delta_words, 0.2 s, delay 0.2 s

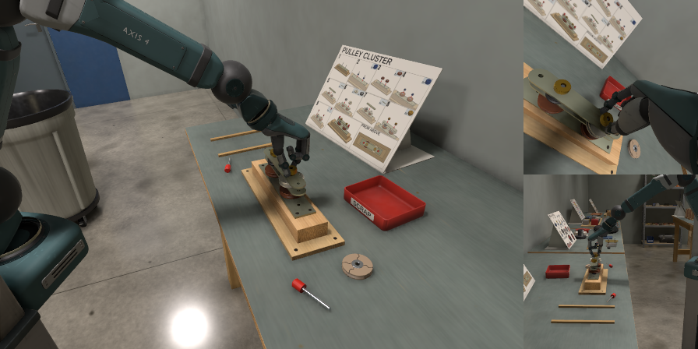R 39 375 652, 0 100 0, 97 0 26, 1, tips 1 35 124, 28 58 125, 7 45 69. Base. Camera 505, -3 51 86, 100 7 0

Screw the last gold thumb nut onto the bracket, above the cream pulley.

R right 0 close 1t513507498i493494497m500500499
